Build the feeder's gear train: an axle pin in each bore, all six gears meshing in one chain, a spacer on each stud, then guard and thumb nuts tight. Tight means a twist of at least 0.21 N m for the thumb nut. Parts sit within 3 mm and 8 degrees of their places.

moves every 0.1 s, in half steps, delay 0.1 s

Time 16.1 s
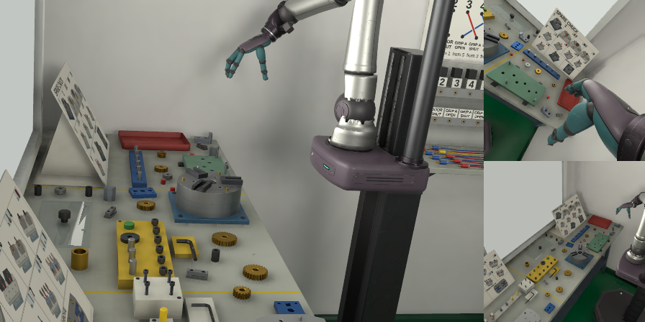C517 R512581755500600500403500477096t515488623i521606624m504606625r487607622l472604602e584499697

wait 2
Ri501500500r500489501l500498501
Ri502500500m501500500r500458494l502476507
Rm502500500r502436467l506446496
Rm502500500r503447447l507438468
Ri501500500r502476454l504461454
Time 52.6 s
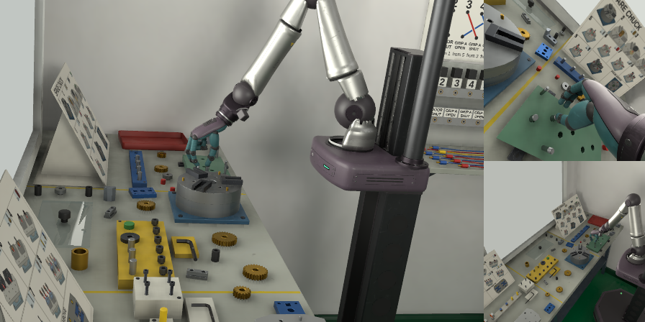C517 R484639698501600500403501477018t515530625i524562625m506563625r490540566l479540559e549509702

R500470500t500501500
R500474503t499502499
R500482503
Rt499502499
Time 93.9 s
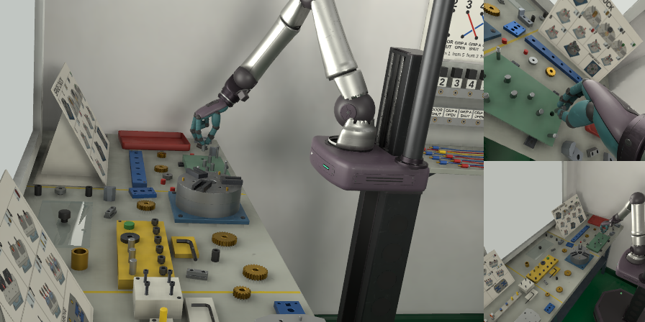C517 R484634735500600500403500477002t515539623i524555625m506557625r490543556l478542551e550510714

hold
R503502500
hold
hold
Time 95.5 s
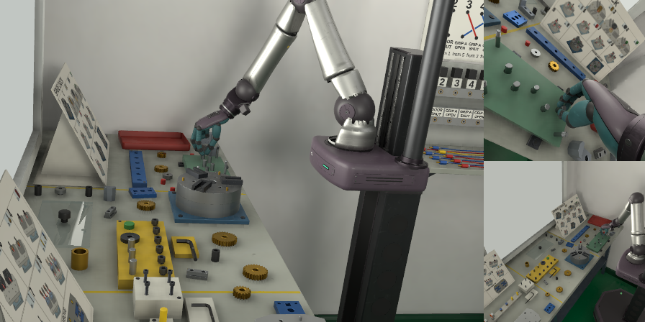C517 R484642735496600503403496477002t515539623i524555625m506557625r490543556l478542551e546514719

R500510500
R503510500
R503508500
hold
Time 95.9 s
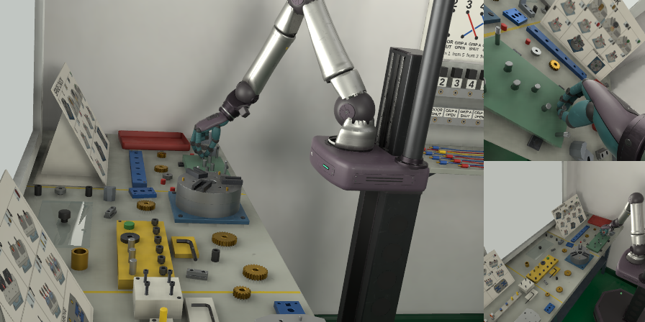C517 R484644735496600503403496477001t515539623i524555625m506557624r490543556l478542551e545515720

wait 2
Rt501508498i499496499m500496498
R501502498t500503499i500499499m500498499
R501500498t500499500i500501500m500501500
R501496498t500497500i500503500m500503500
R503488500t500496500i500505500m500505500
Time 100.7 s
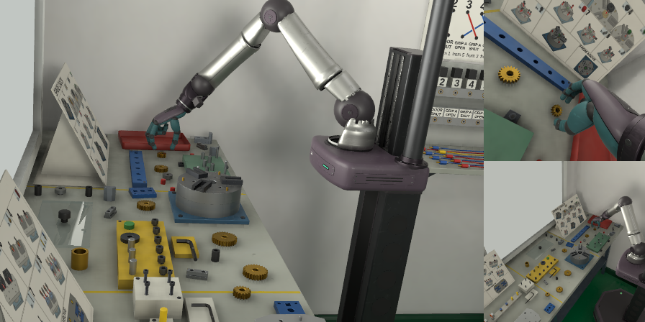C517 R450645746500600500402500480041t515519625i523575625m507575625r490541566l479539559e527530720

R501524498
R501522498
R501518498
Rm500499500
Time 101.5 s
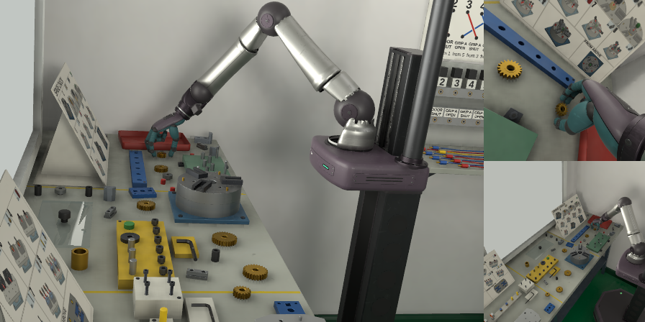C517 R450650746500600500402500480039t515520625i523574625m507574625r490541566l479539559e525532722

Rt500505500m500495500
Rt500505500i500495500m500495500
Rt500505500m500495500
Rt500505500i500495500m500495500
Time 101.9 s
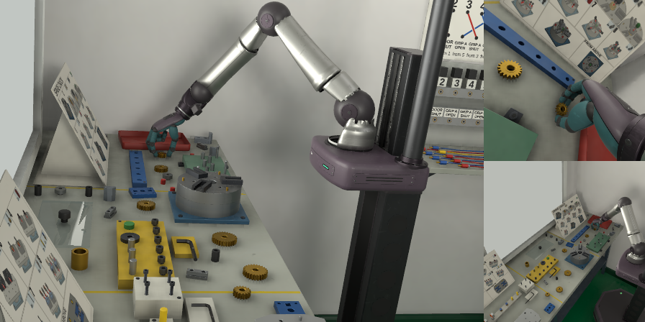C517 R450650745500600500402500480025t515527625i523567625m507567625r490541566l479539559e525532722

Rt500500499i500495500m499500500
Rt500503499i500499500m500499499
Rt500508498i500499499m500497499r500500499l500500499
Rt501512497i499498498m500495498r500500497l500500497
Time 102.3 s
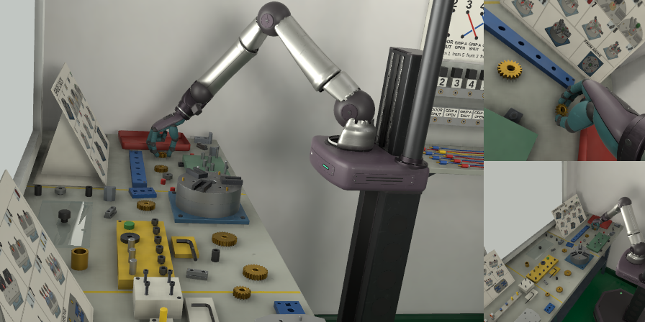C517 R450650745500600500402500480023t515527624i524565626m506566625r490541566l479539559e525532722

Rt501513497i499496498m500494498
Rt501511497i499495499m499493498r500500497
Rt500508498i500496500m500494498r500500497l501501498
Rt500506499i500497500l501501498
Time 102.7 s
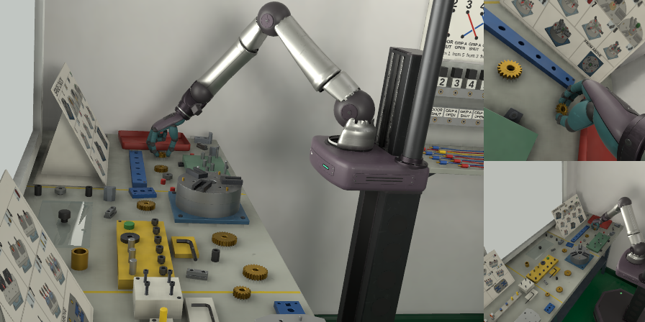C517 R450650745500600500402500480021t516529624i523564625m506566625r490541562l479540556e525532722

Rm500495498r500500497l501501498
Rr500501497l500500498
Rl500500498
R502494501
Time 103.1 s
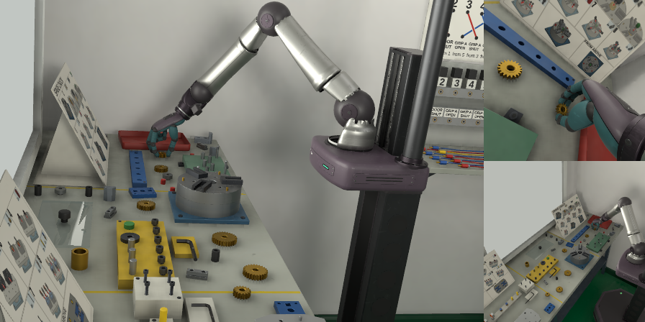C517 R450650745500600500402500480021t516529624i524564625m506566625r490541559l479540554e525532722

R502484501t500508498r500501498l500501498
R503470500
R504456498
R508442494
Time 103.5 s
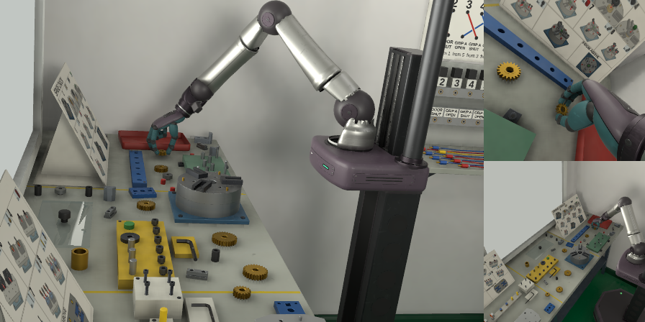C517 R450647746500600500402500480021t516529624i524564625m506566625r490542557l478541552e526531721

R515428489
R525420479
R540418468
R555432452e557440453
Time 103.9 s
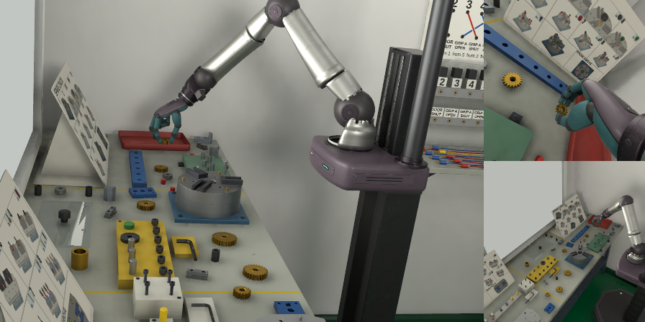C517 R453636744500600500402500480021t516529624i524564625m506566625r490542557l478541551e530525717

R571456439e560442459
R581478430e561448467
R587492426r500501499e563454474
R588496425t500510497i499497499m500494498e563458477
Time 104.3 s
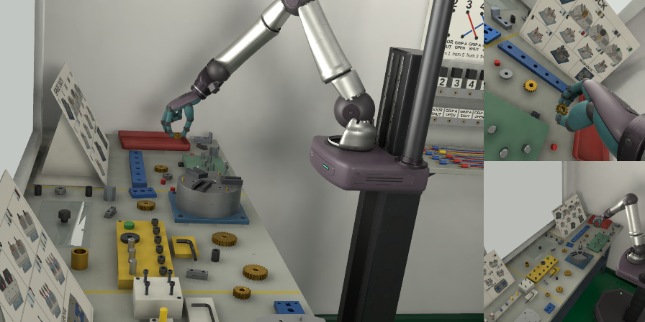C517 R465629732500600501402500480021t516529624i524564625m506566625r490542557l478541551e543513709

R589498423t500511497i499496499e563462477
R589498423e563464477
R589500423
R586504431
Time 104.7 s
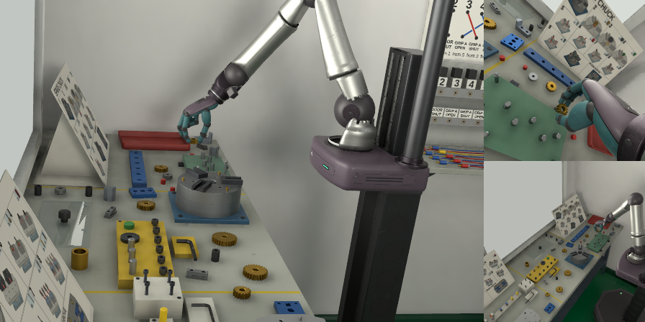C517 R479629720500600501402500481020t515529624i524564625m506566625r490543556l478541551e553507705

R580510434
R567520444
R551532457
R534538471
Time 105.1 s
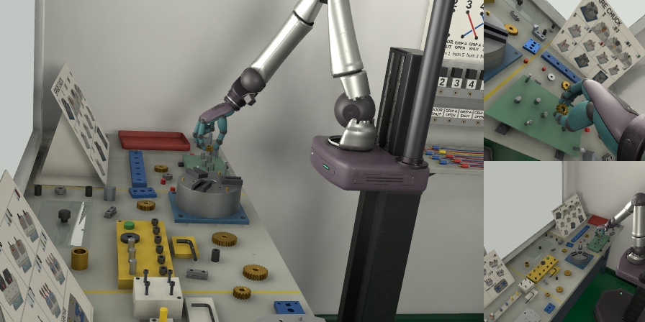C517 R489631711500600501402500480020t515529624i524564625m506566625r490543556l478541551e559505704

R521538484t499506498i499498499m500495498
R511528493
hold
hold
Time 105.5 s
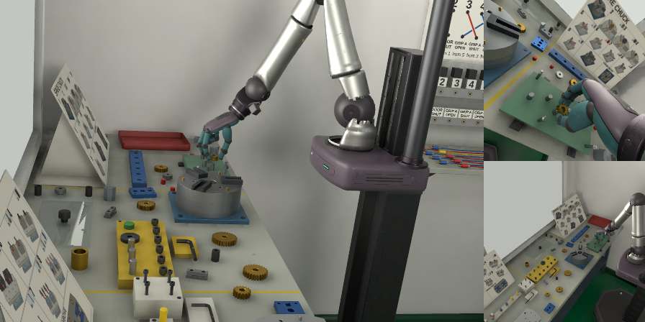C517 R493637708500600500402500480021t515528624i523564625m506566625r490543556l478541551e555506704

hold
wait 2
R500502500
R498506499
R498510499
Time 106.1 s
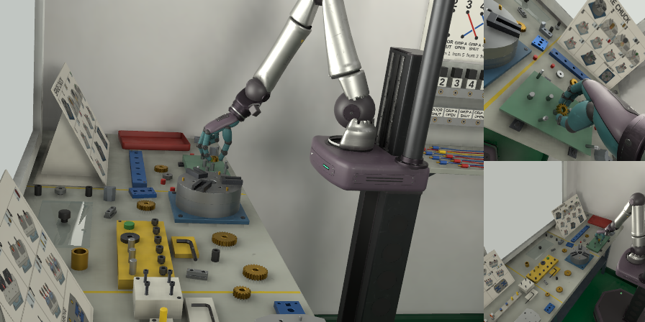C517 R492637708500600500402500480021t515528624i523564625m506566625r490543556l478541551e554506704

R498512499
R500512500
R502512501
R502510501
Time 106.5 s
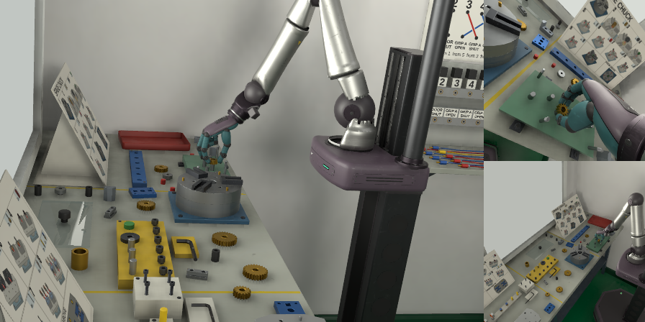C517 R492639708500600500402500480021t515528624i523564625m506566625r490543556l478541551e552507704

R502510501
hold
hold
hold
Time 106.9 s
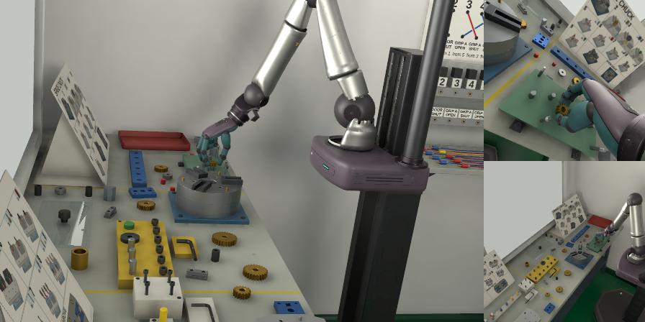C517 R492641708500600500402500480021t515528624i523564625m506566625r490543556l478541551e550508704

hold
R503502500
R503506500
R503510500
R500512500
R500512500
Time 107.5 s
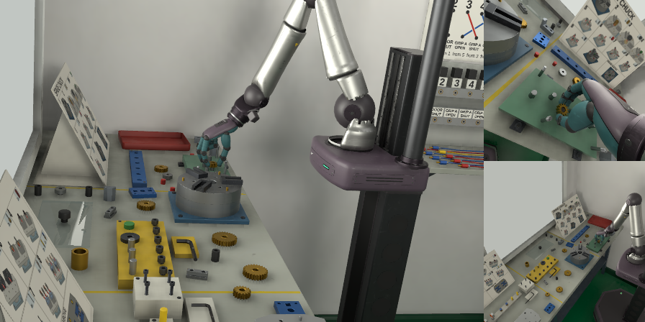C517 R492642708500600500402500480021t515528624i523564625m506566625r490543556l478541551e549509704

R500512500
R503512500
R503510500
R503508500
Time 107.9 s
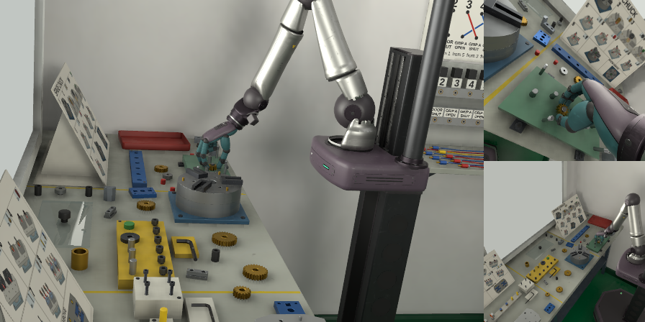C517 R492644708500600500402500480021t515528624i523564625m506565625r490543556l478541551e547510704

hold
Rt501508499
Rt501510499i500498500
Rt501511498i500497500m500495499
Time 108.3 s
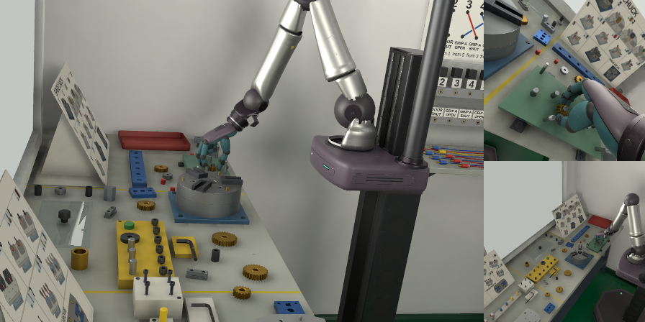C517 R492645708500600500402500480021t514528624i523564625m506565625r490543556l478541551e546511704

hold
Rt501506498i500499499m500497499
Rt500499500i500500499m500500499
Rt500497500i500503500m500502500
Rt500496500i500505500m500504500
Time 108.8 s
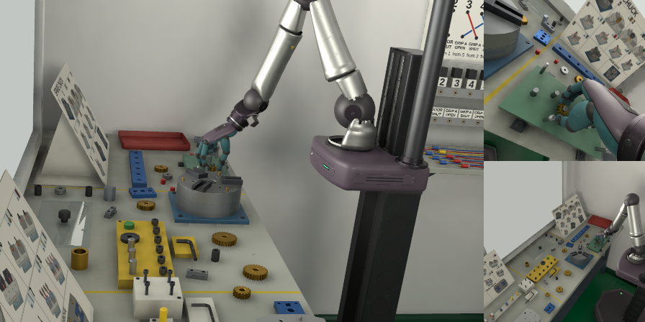C517 R492645708500600500402500480022t514527624i523564624m506566624r490543556l478541551e546511704

Rt500495500i500505500m500505500
hold
Rm500501500
Rt500497500
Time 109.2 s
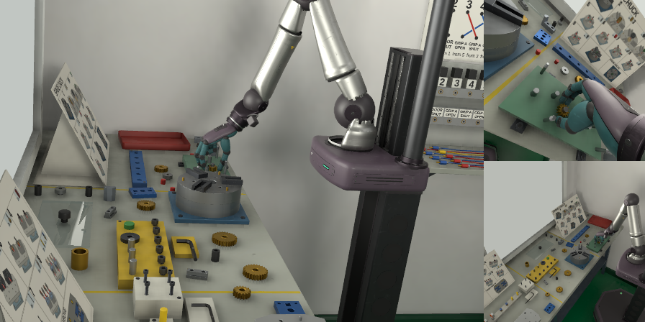C517 R492645708500600500402500480031t514523624i523569624m506570625r490543556l478541551e545511704

hold
R502498501t501497500
R502494501
R502488501t501497501
R503480500t500499500r500498502l500499502
R503472500t500501500i500502500m500501500r500499504l500499503
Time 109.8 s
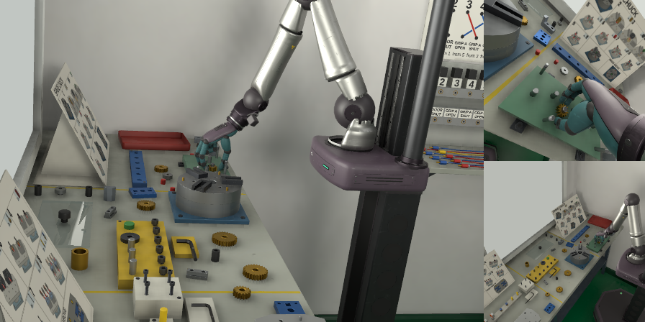C517 R492644708500600500402500480034t515520624i523569624m506570625r490543556l478541551e546510704

R503462500i500502501r500497505
R502454501r500499506l501499505
R502458501
R502470501r500501503l500499504
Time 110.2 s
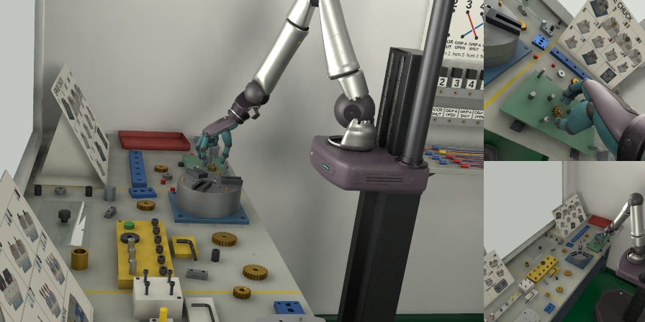C517 R492638708500600500402500480034t515522624i523571625m506571625r490540562l479540556e552507703

Rm500500501r500500502l500500502
Rr500500502l500500502
hold
hold
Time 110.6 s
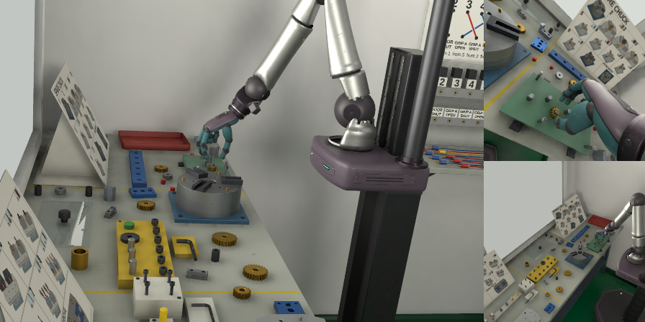C517 R492635708500600500402500480034t515522624i523571625m506571626r490540566l479539560e556505703

R499488494i500501500m500501500
R497476487t500498500i500503500m500502500
R493464474
R493456458t500496500i500504500m500504500
R495454434499498502500
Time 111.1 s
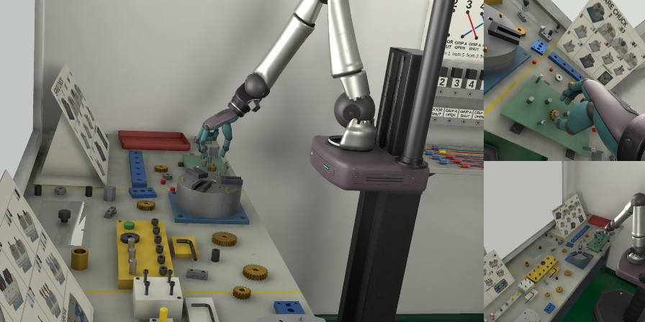C517 R492633706500600500402500480037t515521624i523573625m506573626r490540566l479539560e559504702

R497454412t500495500i500505500m500506500
R500456396500496500500
R501460389500496500500t500495500i500505500m500505500
R504466389500496500500
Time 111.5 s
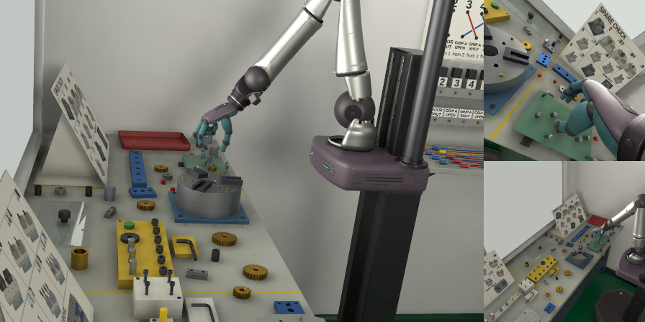C517 R491625692500600500402500479048t515516624i523578625m506579626r490540566l479539560e569501696

R507474391t500499500i500501500m500500499
R509482404t500497500i500502500m500502499
R511490418i500502500m500502500
R510494428
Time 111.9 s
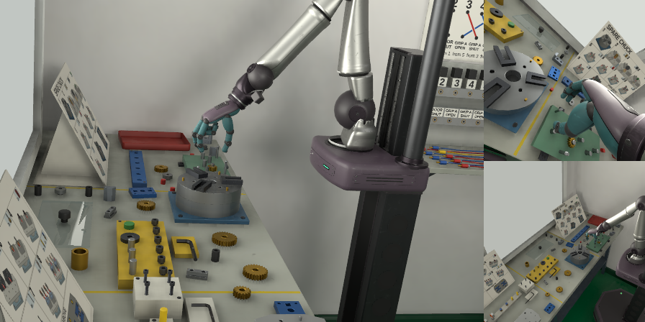C517 R491621676500600500403500477052t514513624i523581625m506580625r490540566l479539560e572500692

R512496432t501497500i500503500m500503500
R514498433m500502500e513502446
R513498431e517504442
R513498431
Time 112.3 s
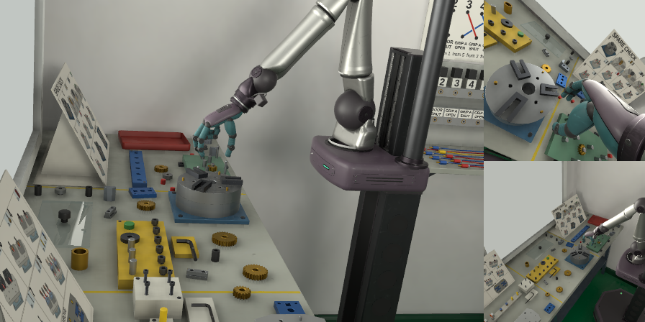C517 R493621663500600500403500477060t515509624i524584625m506584625r490540566l479539560e574501682

R513498425t500498500i500502500m500502500
R515496416
R518496406t500497500i500503500m500503500
R521498393
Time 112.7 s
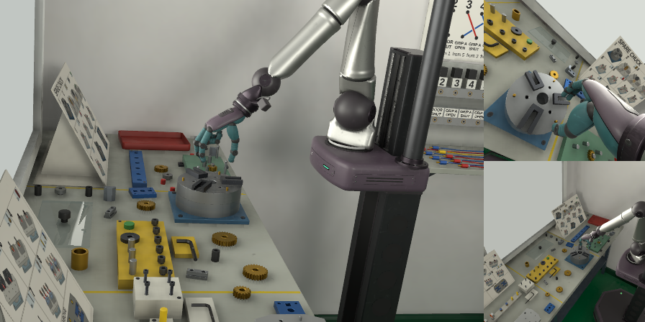C517 R495621653500600500402500478063t515508624i524586625m506586625r490540566l479539560e577502673

R522498386t500497500i500503500m500503500
R524500380
R525498378t500497500i500503500m500503500
R524502377e558548411
